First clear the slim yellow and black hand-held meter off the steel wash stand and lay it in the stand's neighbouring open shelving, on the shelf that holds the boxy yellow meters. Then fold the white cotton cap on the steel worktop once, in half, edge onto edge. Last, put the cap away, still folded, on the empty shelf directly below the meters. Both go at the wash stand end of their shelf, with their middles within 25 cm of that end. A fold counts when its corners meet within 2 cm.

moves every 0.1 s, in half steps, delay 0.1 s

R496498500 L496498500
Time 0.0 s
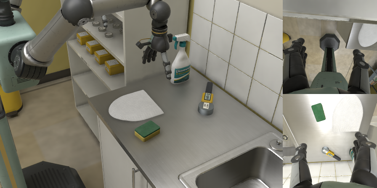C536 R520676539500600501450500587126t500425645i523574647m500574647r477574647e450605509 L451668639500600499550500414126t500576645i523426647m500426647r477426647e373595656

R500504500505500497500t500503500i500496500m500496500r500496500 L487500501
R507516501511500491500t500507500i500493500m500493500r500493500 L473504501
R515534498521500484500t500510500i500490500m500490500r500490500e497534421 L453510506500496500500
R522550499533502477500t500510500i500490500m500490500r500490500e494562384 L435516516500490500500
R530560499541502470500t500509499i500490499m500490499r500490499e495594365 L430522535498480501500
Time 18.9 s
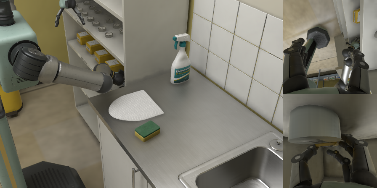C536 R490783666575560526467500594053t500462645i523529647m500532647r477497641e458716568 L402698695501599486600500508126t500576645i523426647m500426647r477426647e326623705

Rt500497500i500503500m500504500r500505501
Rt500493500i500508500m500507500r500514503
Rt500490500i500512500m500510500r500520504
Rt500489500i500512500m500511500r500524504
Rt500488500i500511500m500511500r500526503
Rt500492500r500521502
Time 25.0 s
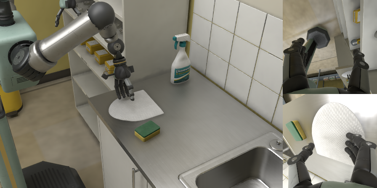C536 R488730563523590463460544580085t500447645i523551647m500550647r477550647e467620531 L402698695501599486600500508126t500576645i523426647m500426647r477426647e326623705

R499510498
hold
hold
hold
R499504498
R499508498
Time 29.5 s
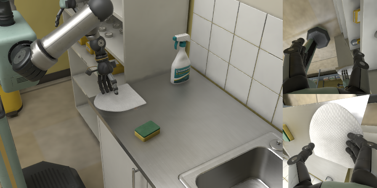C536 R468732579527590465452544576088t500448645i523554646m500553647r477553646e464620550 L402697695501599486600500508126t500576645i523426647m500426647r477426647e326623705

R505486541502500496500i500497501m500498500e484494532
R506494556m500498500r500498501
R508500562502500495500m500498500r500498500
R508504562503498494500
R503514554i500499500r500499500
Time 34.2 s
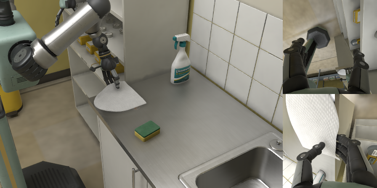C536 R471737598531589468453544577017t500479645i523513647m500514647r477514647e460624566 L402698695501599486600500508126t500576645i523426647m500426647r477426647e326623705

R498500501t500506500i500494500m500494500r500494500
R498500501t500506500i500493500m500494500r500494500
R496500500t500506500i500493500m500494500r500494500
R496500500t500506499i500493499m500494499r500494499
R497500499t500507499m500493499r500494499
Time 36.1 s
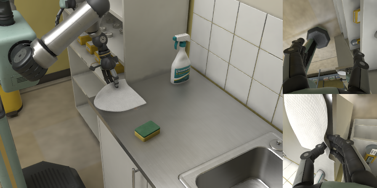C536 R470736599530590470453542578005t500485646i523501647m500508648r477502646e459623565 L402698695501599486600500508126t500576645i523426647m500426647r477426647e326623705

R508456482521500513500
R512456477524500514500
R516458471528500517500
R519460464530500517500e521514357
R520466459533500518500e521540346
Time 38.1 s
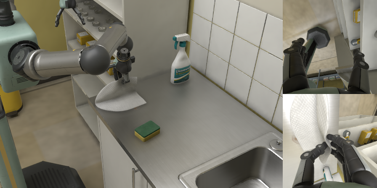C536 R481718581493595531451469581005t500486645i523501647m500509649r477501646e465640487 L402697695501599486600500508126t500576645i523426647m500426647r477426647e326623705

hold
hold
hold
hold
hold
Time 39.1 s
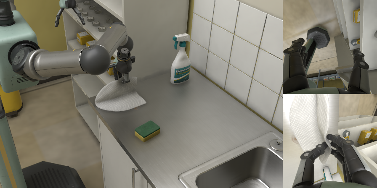C536 R481718581492594532451468581005t500486645i523501647m500509649r477501646e465640487 L402697695501599486600500508126t500576645i523426647m500426647r477426647e326623705

R511504475524496514500e485556449
R516504468531494519500e478566446
R520510466534492520500
R519514469532492521500
R520518470531492522500
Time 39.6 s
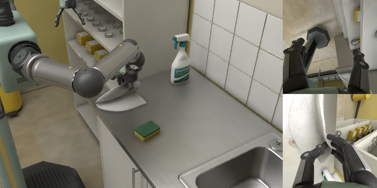C536 R485720574475581554454441567005t500487645i523501647m500510649r477501646e460654474 L402697695501599486600500508126t500576645i523426647m500426647r477426647e326624705

R518520471527492519500
R515522473523494517500
R512524477520494514500
R509520483514496508500
R505514488510498506500
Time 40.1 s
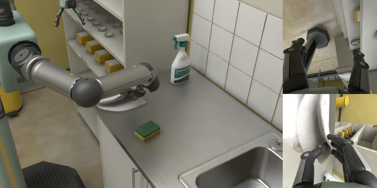C536 R490726568459561567462421548005t500487645i523502647m500510649r477501646e458661470 L402697695501599486600500508126t500576645i523426647m500426647r477426647e326623705

R501508493
hold
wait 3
R498498501
R497498502
R497498502
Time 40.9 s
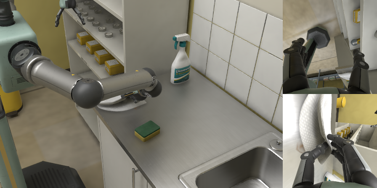C536 R490727567457558569463419546005t500487645i523502647m500510649r477501646e459662471 L402697695501599486600500508126t500576645i523426647m500426647r477426647e326623705

hold
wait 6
R499500498501500502500t500503499i500500499m500494497r500503501
R498504497504498502500t500492500i500514500m500507498r500516502
R500508496504498502500t500481500i500522500m500515498r500525501
R501510493504500502500t500479500i500525499m500520498r500527500
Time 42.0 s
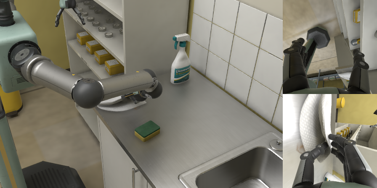C536 R490728567456557570464418544010t500484645i523508647m500512648r477509647e459662471 L402697695501599486600500508126t500576645i523426647m500426647r477426647e326623705

R501512490500502500500i500517500m500518499
R503512489493504495500i500513499
R505508488484506488500
R506504483477508483500r500502500
R507498480472508479500
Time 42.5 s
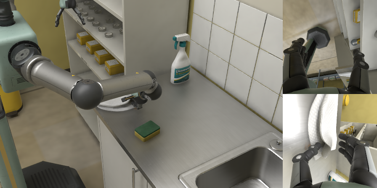C536 R492732564462564567461423551049t500466645i523532647m500532647r477532647e458663470 L402697695501599486600500508126t500576645i523426647m500426647r477426647e326623705

R510492481469508478500
R505480488467510478500
R501470497464510477500
R498468501469506481500
R498474504480504488500
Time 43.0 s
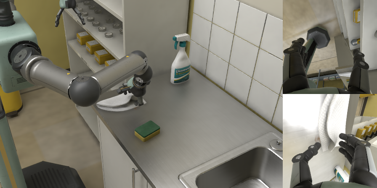C536 R495728560483587546453452574050t500465645i523533646m500533647r477533647e457659469 L402697695501599486600500508126t500576645i523426647m500426647r477426647e326623705

R497486502490502494500
hold
hold
R497498499500500500500
R498498501497500499500t500498500i500502500m500502500r500502500
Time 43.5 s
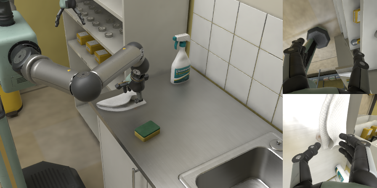C536 R495725560487591540453459578050t500465645i523533646m500533647r477533647e458656471 L402697695501599486600500508126t500576645i523426647m500426647r477426647e326623705

R502498508488500495500t500495500i500505500m500505500r500505500
R509500516475500489500t500491500i500508500m500509500r500509500
R516500523465500483500t500489500i500511500m500511500r500511500
R517500527457500481500t500488500i500512500m500512500r500512500
R516504525454498480500t500489500i500511500m500510500r500511500e546432619
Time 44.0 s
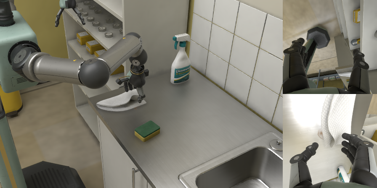C536 R498726563496598521450480584068t500457645i523542647m500542647r477542647e464649481 L402697695501599486600500508126t500576645i523426647m500426647r477426647e326623705

R514508520454500480500m500507500r500507500e534430625
R511510512457500481500e523440627
R509514504462500485500e511450618
R510516494476500490500e505474573
R509516483e504498523
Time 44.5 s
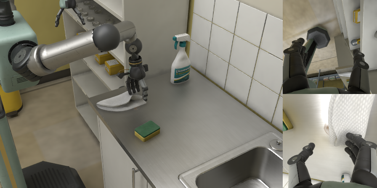C536 R502729567513597482450522584085t500448645i523551647m500551647r477551647e472632513 L402698695501599486600500508126t500576645i523426647m500426647r477426647e326624705

R510512476499500498500
R512506473
R512504473
R513502474
R511502478
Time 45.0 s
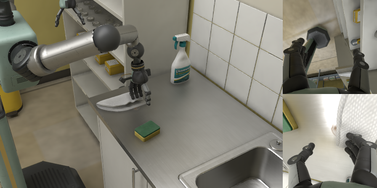C536 R505731561514597480450524583085t500448645i523551646m500551647r477551647e472633512 L402697695501599486600500508126t500576645i523426647m500426647r477426647e326624705

R510504481
R507508484
R505510488
R502510492
R499508494
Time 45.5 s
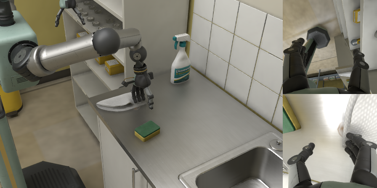C536 R508734557514597480450524583085t500448645i523551646m500551647r477551647e472634509 L402697695501599486600500508126t500576645i523426647m500426647r477426647e326623705

R498504497
hold
hold
hold
R499490498
R496478498500502500500
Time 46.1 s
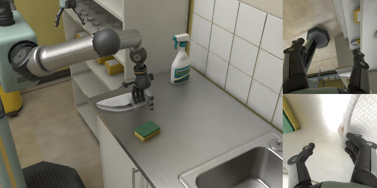C536 R508734556514597480450524583085t500448645i523551646m500551647r477551647e472635509 L402697695501599486600500508126t500576645i523426647m500426647r477426647e326623705

R480470497500512500500
R459470496500524500500
R439472493499536498500e488474502
R422476491498546501500e483464503
R416484490498546501500e485474497
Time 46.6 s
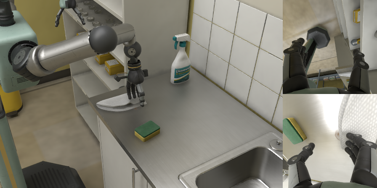C536 R498727555510597478470524592085t500448645i523551646m500551647r477551647e470631507 L402697695501599486600500508126t500576645i523426647m500426647r477426647e326623705

R414494486499540503500e484476493
R415500484501536502500e486484487
R417502483500534500500e492496482
R417504483499532503500e495504482
R421504483499530503500
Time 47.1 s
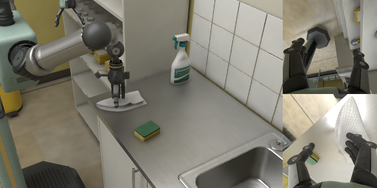C536 R475727551501597476504524597085t500448645i523551646m500551647r477551647e466626503 L402697695501599486600500508126t500576645i523426647m500426647r477426647e326623705

R443512484501520502500
R466520485500512500500
R483522482
R492518482
R496514484
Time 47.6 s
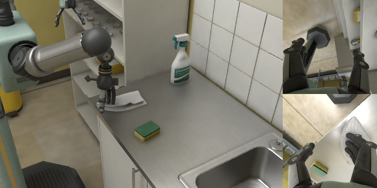C536 R464731546498597476518524595085t500448645i523551646m500551647r477551647e466629499 L402697695501599486600500508126t500576645i523426647m500426647r477426647e326624705

R496514489
R498512492
R498508497
R499504498
hold
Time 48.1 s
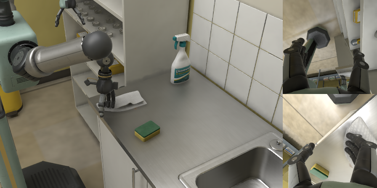C536 R464734544498597476517524595086t500448645i523551646m500551647r477551647e466632497 L402697695501599486600500508126t500576645i523426647m500426647r477426647e326624705

hold
R499490498
R504480500500498500500
R519476501501490502500
R534476499500482500500
R547480498500472500500e494484506
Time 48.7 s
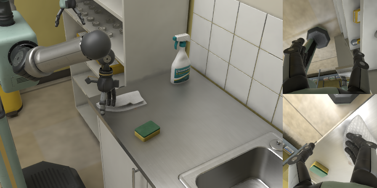C536 R466731545498597476514524596085t500448645i523551646m500551647r477551647e465631496 L402697695501599486600500508126t500576645i523426647m500426647r477426647e326624705

R556486498500464500500
R558490497500462500500
R553496500501464497500
R544504500501466497500
R536512503499470498500
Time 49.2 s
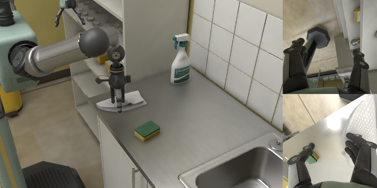C536 R480728545505597477484524596085t500448645i523551646m500551647r477551647e464629496 L402697695501599486600500508126t500576645i523426647m500426647r477426647e326624705

R528516505500476500500
R524516505502484499500
R519516501
R516516500500496500500
R519512505500496500500
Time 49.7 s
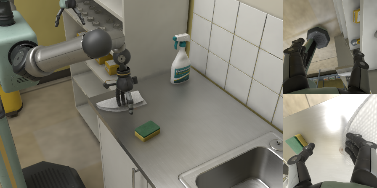C536 R489732546510597478466524591085t500448645i523551646m500551647r477551647e466631498 L402697695501599486600500508126t500576645i523426647m500426647r477426647e326624705

R521506509501494497500e506496519
R525502511501492497500
R527500512500490500500
R527498512500488500500
R527498512502490499500
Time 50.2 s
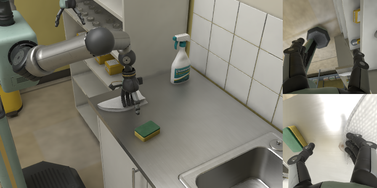C536 R495734549511597478460524588085t500448645i523551646m500551647r477551647e468631502 L402697695501599486600500508126t500576645i523426647m500426647r477426647e326623705

R527498512502494499500
R528500514500496500500
R528500514
R528498514
R525498511
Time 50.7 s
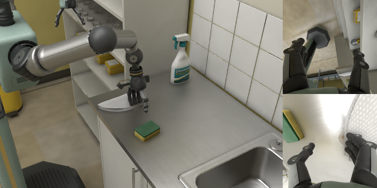C536 R504734553512597479454524586085t500448645i523551646m500551647r477551647e470631507 L402697695501599486600500508126t500576645i523426647m500426647r477426647e326623705

R521502509
R513502507
R505502502
hold
R499500498
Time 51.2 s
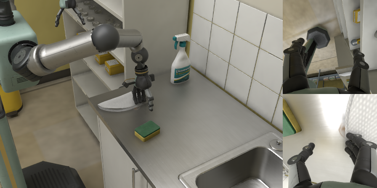C536 R509735555512597479454524586085t500448645i523551646m500551647r477551647e471632511 L402697695501599486600500508126t500576645i523426647m500426647r477426647e326623705

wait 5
R498500497
hold
hold
R499498498
R499496498
R499488498e496490505
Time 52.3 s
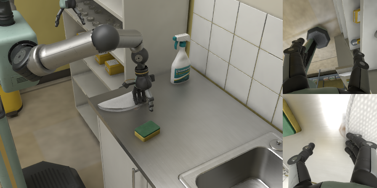C536 R509735555512597479455524586085t500448645i523551646m500551647r477551647e471632511 L402697695501599486600500508126t500576645i523426647m500426647r477426647e326623705

R498478501499500498500
R491468508498498497500
R481464515495496496500
R464466530490494494500
R447470544486492492500
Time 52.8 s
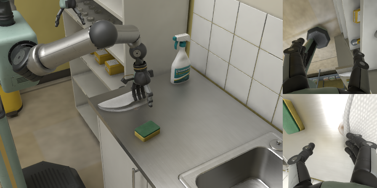C536 R507729557514596478454526585085t500448645i523551646m500551647r477551647e470628512 L402697695501599486600500508126t500576645i523426647m500426647r477426647e326624705

R441480550483492491500e493470577
R441488547483492491500e493474585
R445500538487492493500e488478580
R456512525491494496500e487482570
R479520507494496497500e495494544
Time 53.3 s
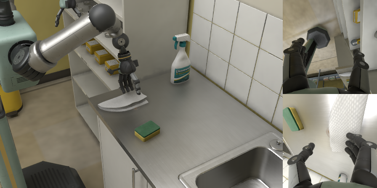C536 R493725569524591466451541576085t500448645i523551646m500551647r477551647e467620531 L402698695501599486600500508126t500576645i523426647m500426647r477426647e326623705

R496522493e504508516
R507520484e507512496
R510514481
R510508481
R508506482
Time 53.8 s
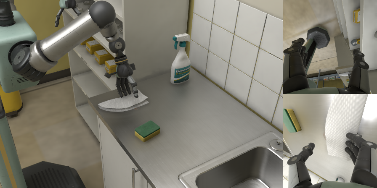C536 R491730568526590464450544574085t500448645i523551646m500551647r477551647e467621536 L402698695501599486600500508126t500576645i523426647m500426647r477426647e326624705

R507504484
R507504487
hold
hold
hold
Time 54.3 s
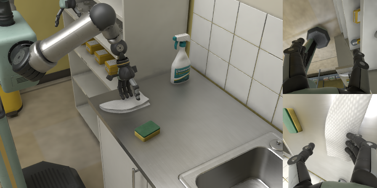C536 R493731565526590465450544574085t500448645i523551646m500551647r477551647e468622533 L401697695501599486600500508126t500576645i523426647m500426647r477426647e326624705

R500504496
R500508496
R500512496r500501500
R501514493500502500500i500499501
R501498497500500500500i500500501
R501496497
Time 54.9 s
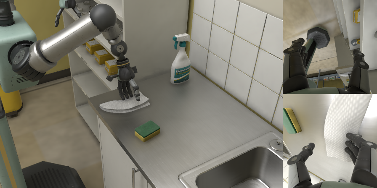C536 R493732565526590465450543575084t500448645i523550646m500550647r477550647e468622532 L401697695501599486600500508126t500576645i523426647m500426647r477426647e326624705

Rm500501500
hold
hold
hold
hold
hold
